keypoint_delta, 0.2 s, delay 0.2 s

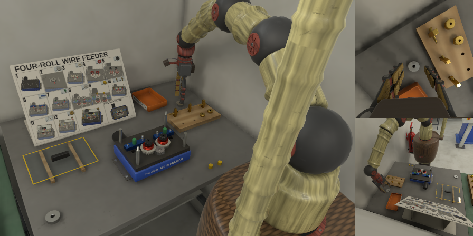R 72 675 1164, 0 100 -1, 14 -1 -99, 63. Base. Camera 726, 5 57 82, 100 -8 0

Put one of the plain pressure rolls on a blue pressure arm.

R500511499500501501500501501 B500500500
